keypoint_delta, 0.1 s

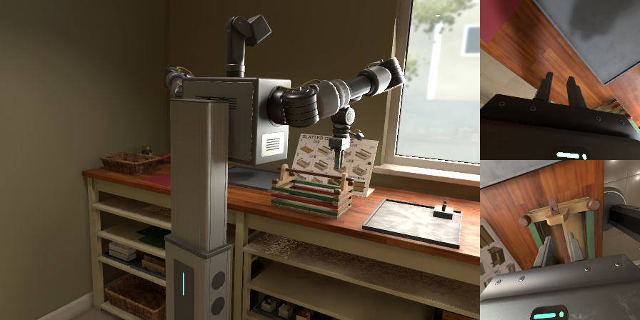R 422 313 1537, 0 100 0, -54 0 -84, 28. L -90 303 1905, 0 100 0, 100 0 3, 29. Base. Camera 515, 1 19 98, 100 -3 0

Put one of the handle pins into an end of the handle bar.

R500500500500500500500500500 L500500500 B500500507
